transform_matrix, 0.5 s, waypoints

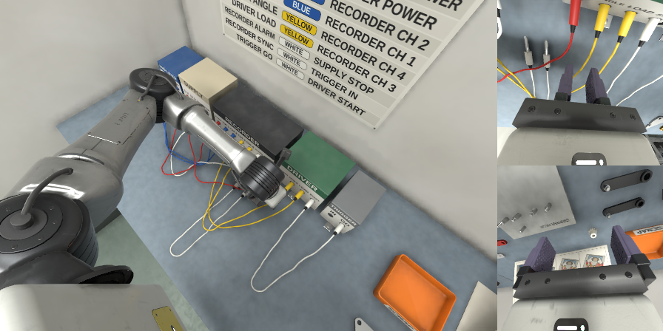R 356 -446 957, 0 0 -100, 0 100 0, 94. L 388 184 920, 23 2 -97, 9 -100 0, 24. Base. Head 50 62. Camera 202 49 1511, 30 36 -88, 77 -64 0
right matrix: -1.000 -0.001 0.000 0.356 -0.001 1.000 0.000 -0.446 0.000 0.000 -1.000 0.957; gripper: 0.094
left matrix: 0.969 0.094 0.231 0.388 0.091 -0.996 0.021 0.184 0.232 0.000 -0.973 0.920; gripper: 0.024
base: 0.000 0.000 0.000
head: 0.871 1.081

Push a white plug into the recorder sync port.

right matrix: -1.000 -0.001 -0.001 0.356 -0.001 1.000 -0.001 -0.446 0.001 -0.001 -1.000 0.957
left matrix: 0.966 0.093 0.241 0.376 0.090 -0.996 0.024 0.300 0.242 -0.001 -0.970 0.893
